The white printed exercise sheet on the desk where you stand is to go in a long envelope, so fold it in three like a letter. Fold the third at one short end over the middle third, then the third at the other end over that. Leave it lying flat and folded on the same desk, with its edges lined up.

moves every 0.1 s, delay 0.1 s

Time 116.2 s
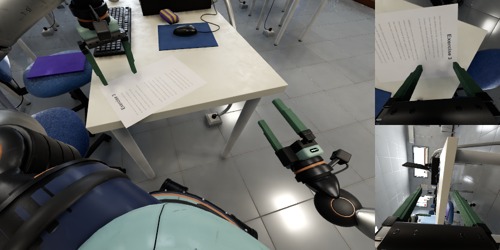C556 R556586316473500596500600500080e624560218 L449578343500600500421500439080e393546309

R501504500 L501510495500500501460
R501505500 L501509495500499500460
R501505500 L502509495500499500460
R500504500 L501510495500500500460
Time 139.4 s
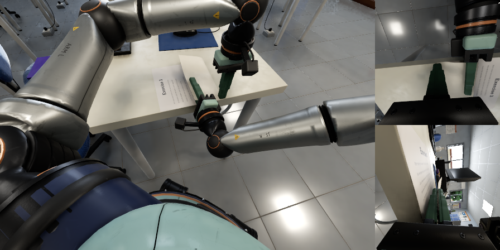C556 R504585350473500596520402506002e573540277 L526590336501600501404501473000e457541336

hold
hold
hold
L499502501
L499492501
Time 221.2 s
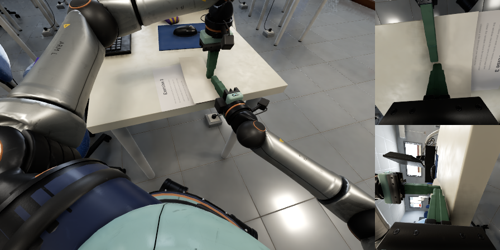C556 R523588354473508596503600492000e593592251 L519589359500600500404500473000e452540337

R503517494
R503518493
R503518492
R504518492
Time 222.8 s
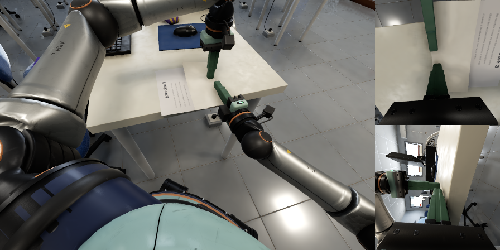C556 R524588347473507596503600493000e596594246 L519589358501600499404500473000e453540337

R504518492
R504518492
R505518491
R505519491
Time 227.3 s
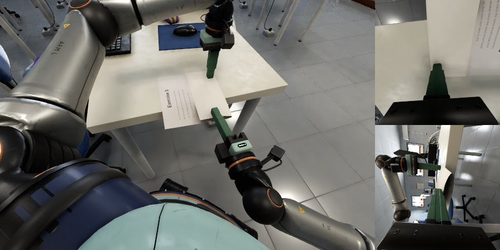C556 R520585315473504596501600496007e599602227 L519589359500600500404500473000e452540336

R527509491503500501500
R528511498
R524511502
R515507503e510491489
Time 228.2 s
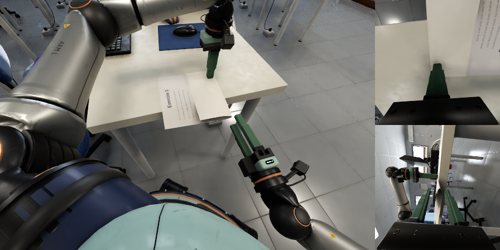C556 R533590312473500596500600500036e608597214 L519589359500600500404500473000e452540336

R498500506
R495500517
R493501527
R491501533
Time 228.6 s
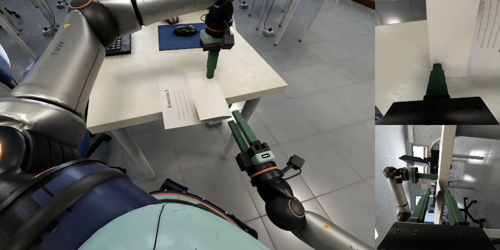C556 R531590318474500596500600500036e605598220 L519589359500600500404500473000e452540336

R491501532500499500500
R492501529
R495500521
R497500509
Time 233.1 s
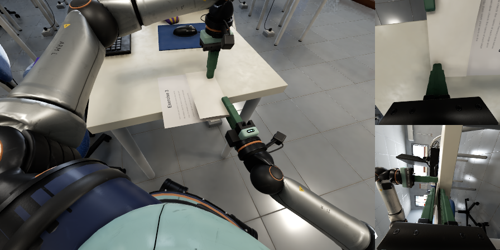C556 R528590331473500596500600500022e601599231 L519589359500600500404500473000e452540336

hold
hold
hold
hold
R503500489
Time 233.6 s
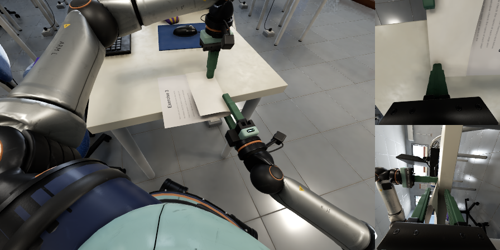C556 R528590331473500596500600500036e601599231 L519589359500600500404500473000e452540336

R507500478
R509501470e513497476
R509500467
R509500470
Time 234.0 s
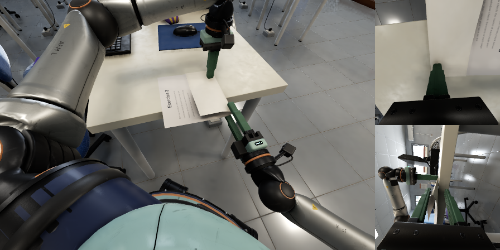C556 R531590318473500596500600500036e606598221 L519589359500600500404500473000e452540336

R507500476
R504500486
hold
hold
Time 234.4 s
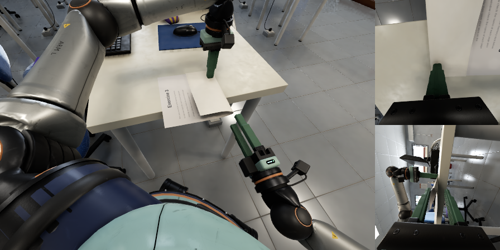C556 R533589311473500596500600500036e608597214 L519589359500600500404500473000e452540336

hold
hold
R493497509500500500514
R487494518
R485497527
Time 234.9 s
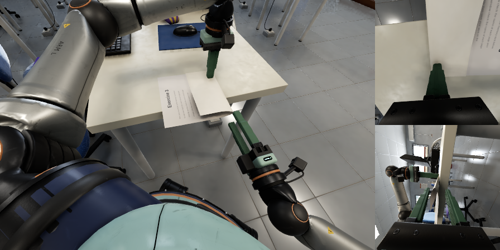C556 R530588315473500596500600500049e606598219 L519589359500600500404500473000e452540336

R486500533
R488501532
R490501527
R495501515
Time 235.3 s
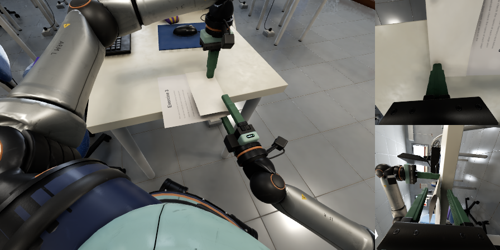C556 R525588329473500596500600500050e600600232 L519589359500600500404500473000e452539336

R499501505
hold
hold
R500503500500500500460
R500505500500500500460
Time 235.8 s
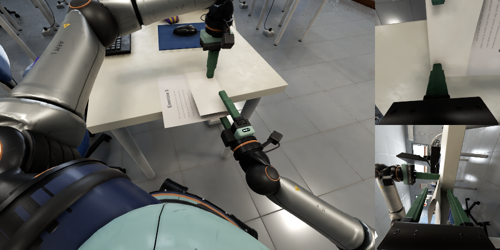C556 R525588330473500596500600500050e599600233 L519589359500600500404500473000e452540336

R500504500500500500460
hold
hold
hold
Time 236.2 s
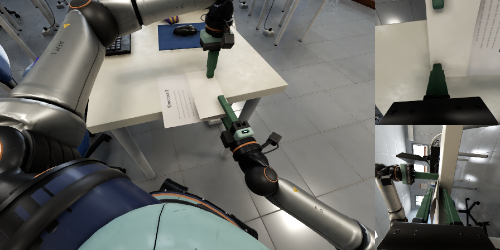C556 R525589330473500596500600501017e599600232 L519589359500600500404500473000e452540336

hold
R501501500499500500497
hold
R500500501500500500505
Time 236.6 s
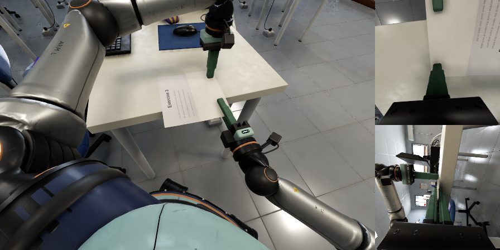C556 R525590330473500596500600500002e599600232 L519589359500600500404500473000e452540336

hold
hold
hold
hold
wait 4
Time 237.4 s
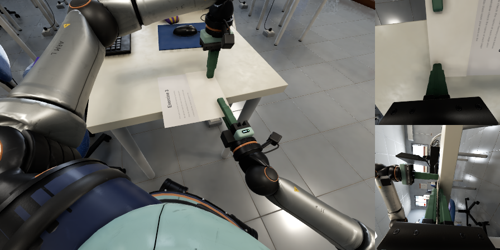C556 R525590330473500596500600500004e599600232 L519589359500600500404500473000e452540336

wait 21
R500500500500500500512
hold
hold
hold
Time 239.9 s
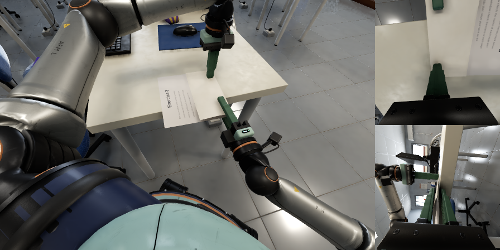C556 R525589330473500596500600500016e599600232 L519589359500600500404500473000e452540336

R500500500500501500514
R500498500
R500497501500500500521
R500497501e503495503
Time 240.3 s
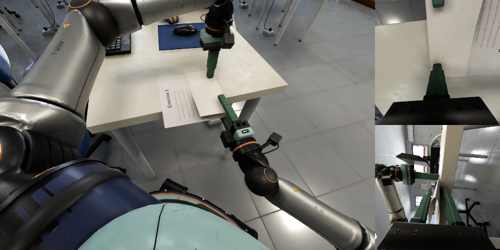C556 R525589330473500596500600500039e599600233 L519589359500600500404500473000e452540336

hold
R500500500
hold
hold
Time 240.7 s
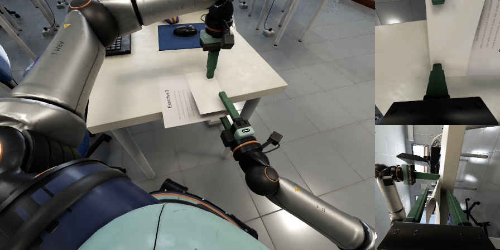C556 R525588330473500596500600500046e599599233 L519589359500600500404500473000e452540336

R505500489
R509500477
R512500469
R513501468
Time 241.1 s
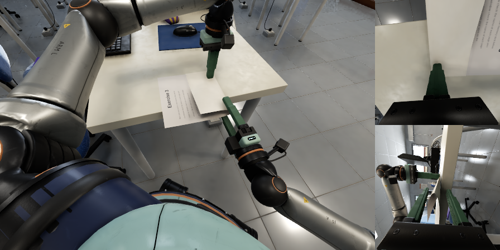C556 R528588321473500596500600500046e603599225 L519589359500600500404500473000e452540336

R514504472
R514505480
R509504489
hold
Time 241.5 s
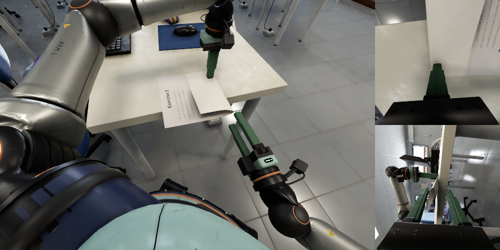C556 R533590311473500596500600500046e608597213 L519589359500600500404500473000e452540336

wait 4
R500500501
hold
R501500501
hold
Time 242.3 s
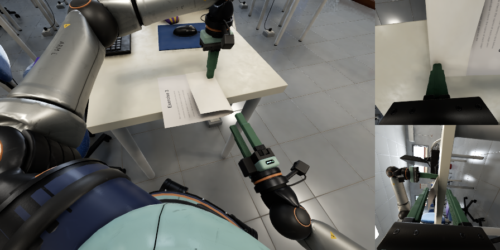C556 R533590312473500596500600500046e608597213 L519589359500600500404500473000e452540336

hold
L498505503
L496504511
L494504520500498500500
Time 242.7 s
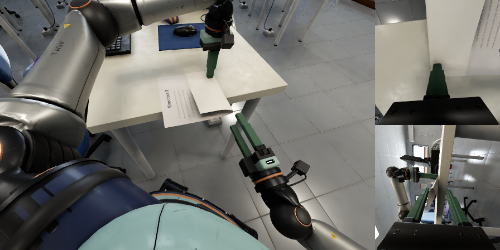C556 R534590312473500596500600500046e608597213 L518589360500600500404500473000e453540336

L492503526
L491503529501498501500
L492503528501498501500
L493503524
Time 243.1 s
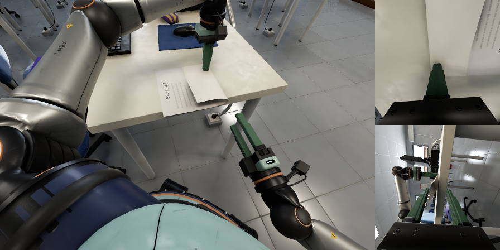C556 R534590312473500596500600500046e608597213 L515589371500600500405500470000e455540336

L495503515500499500500
hold
hold
L500503501501500501500
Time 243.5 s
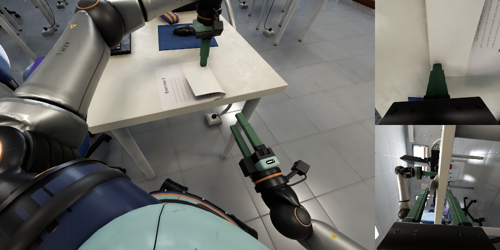C556 R534590312473500596500600500046e608597213 L514589375501600500405501469000e456540336

hold
hold
R495486509499500500460
R491473517499500500460e500490538
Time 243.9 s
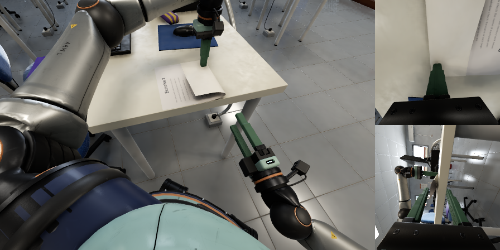C556 R533587313473500596500600500042e607597217 L514589375500600500405500469000e456540336

R488468523498500500460
R486470529498500499467
R484482537 L500502501
R483493543
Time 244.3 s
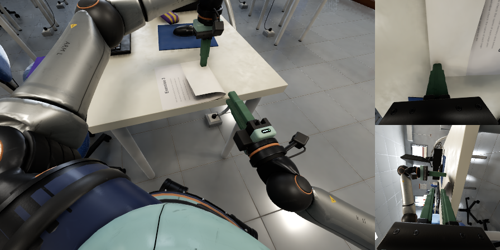C556 R527575326473502596501600498006e604592237 L514589375500600500405500469000e456540336

R483500545 L500503501
R483502546
R484505546
R486510541
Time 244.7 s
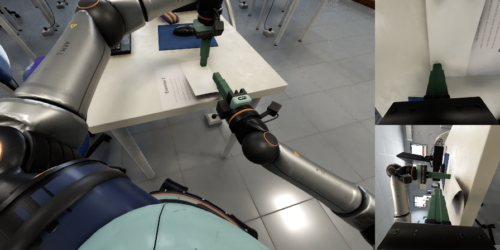C556 R519576346473502596501600498000e593590251 L514589375500600500405500469000e456540336

R493517525
R501522509
R503521502
R502515501
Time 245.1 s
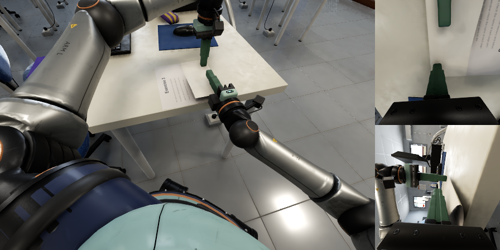C556 R518583353473502596501600498000e589594252 L514589375500600500405500469000e456540336

R501511500
R501508500
R501505501
hold
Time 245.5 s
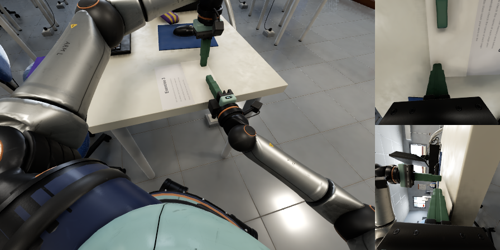C556 R518587353473502596501600498000e588596251 L514589375500600500405500469000e456540336

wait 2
R500501500
hold
R500502500
R500502500
R500503500
hold
L500502501
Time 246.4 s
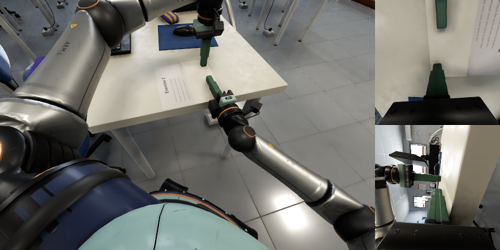C556 R518587353473502596501600498000e588596250 L514589375500600500405500469000e456540336

hold
L500503501
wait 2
L500501500
hold
L500501501
hold
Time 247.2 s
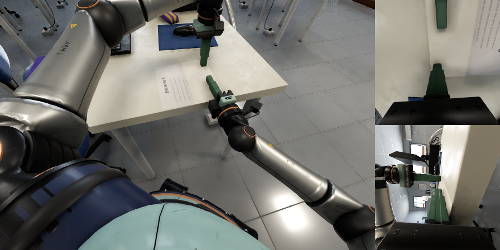C556 R518587353473502596501600498000e588596250 L514589375500600500405500469000e456540336

L500500501
hold
L500499500
hold
L500499500
L500499501
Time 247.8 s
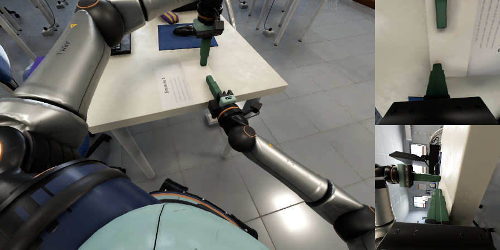C556 R518587353473502596501600498000e588596250 L514589375500600500405500469000e456539336

L500498501
hold
L500499500
hold
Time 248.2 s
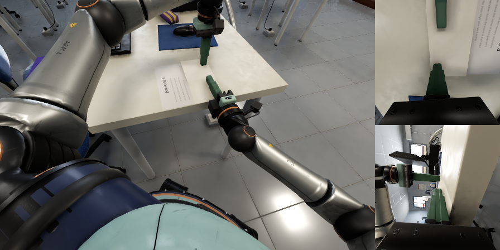C556 R518587353473502596501600498000e588596250 L514588375500600500405500469000e456539336

hold
L500500500
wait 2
L499500502
L499500504
L499501505500501500500
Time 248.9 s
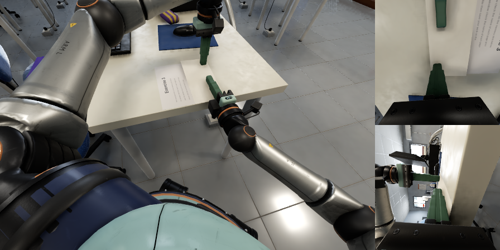C556 R518587353473502596501600498000e588596250 L514588376500600500405500469000e456539336

L499501504500502500500
L498501505
L499500505500501500500
L499500505
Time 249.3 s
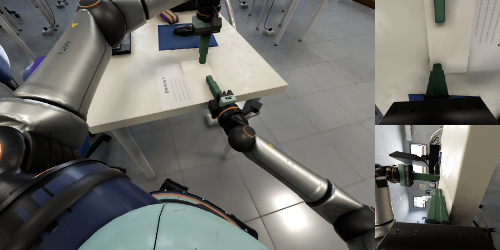C556 R518587353473502596501600498000e588596250 L513588378500600500404500471000e457539336

L498500505500501500500
L498501504500502500500
L499501504
hold
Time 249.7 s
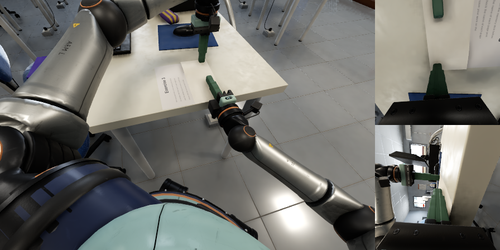C556 R518587353473502596501600498000e588596250 L512588380500600500404500473000e458539336

hold
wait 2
L501500498
L501500496
L501500495
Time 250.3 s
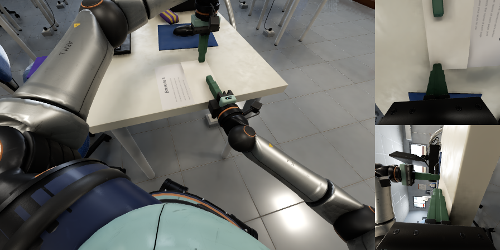C556 R518587353473502596501600498000e588596250 L513588379500600500404500473000e458539336

L502500495
L502500495
L501500495
L501500495
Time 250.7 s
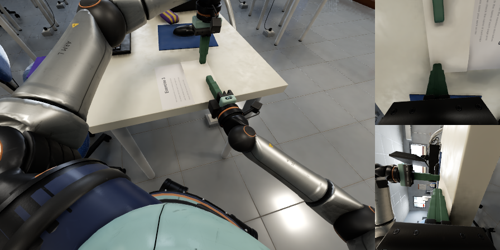C556 R518587353473502596501600498000e588596250 L513588377500600500404500473000e456539336

L502500495
L502501495
L501501494
L501501494
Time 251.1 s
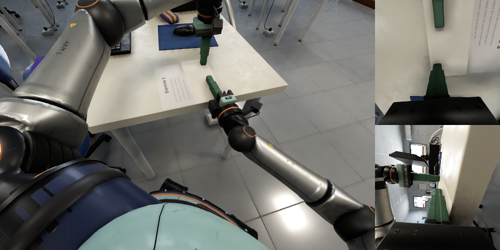C556 R518587353473502596501600498000e588596250 L514588375500600500404500473000e455539336

L502500495
L502500495
L501500495
L501500495
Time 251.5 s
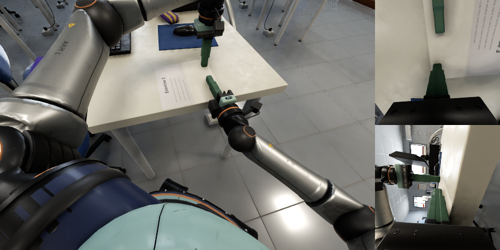C556 R518587353473502596501600498000e588596250 L515588372500600500404500473000e455539336

L501500495
L502500495
L502501495
L502501495
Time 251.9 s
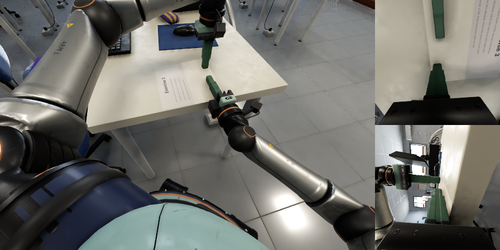C556 R518587353473502596501600498000e588596250 L515588370500600500404500472000e454539336

L501500495
L501500494
L501500494
L502501495
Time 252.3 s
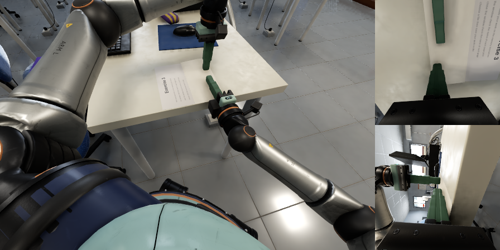C556 R518587353473502596501600498000e588596250 L516588368500600500404500473000e453539336

L502501495
L502500495
L501500495
L501500495
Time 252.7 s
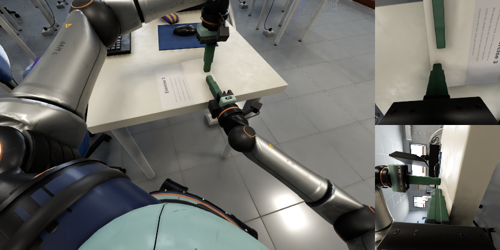C556 R518587353473502596501600498000e588596250 L517588365500600500404500473000e453539336

L502500495
L502500495
L501500494
L501500495
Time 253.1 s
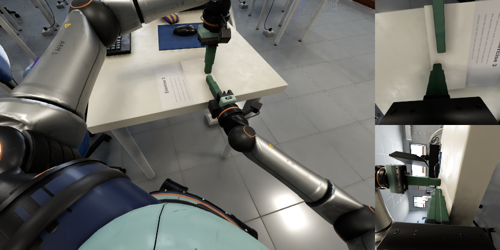C556 R518587353473502596501600498000e588596250 L517588363500600500404500473000e453539336

L502500495
L502501495
L501501495
hold
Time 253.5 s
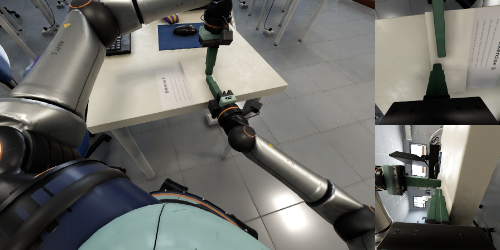C556 R518587353473502596501600498000e588596250 L518588361500600500404500473000e453540336

L500500499
hold
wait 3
L500499501
L500498501
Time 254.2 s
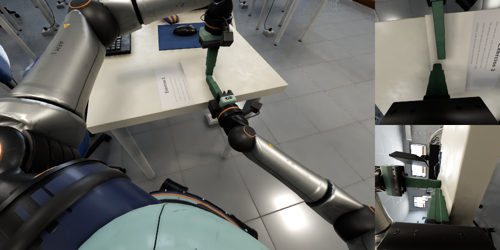C556 R518587353473502596501600498000e588596250 L518588360500600500404500473000e453539336

L500497500
L500497500
L500497500
L501497500
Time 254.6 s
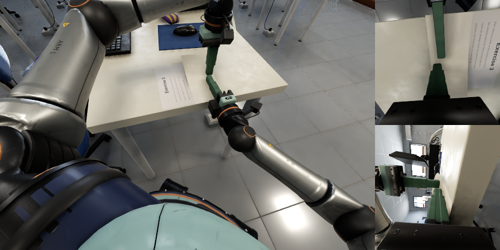C556 R518587353473502596501600498000e588596250 L518587360500600500404500473000e453539336

L501498500
L500498500
L500497500
L500497500
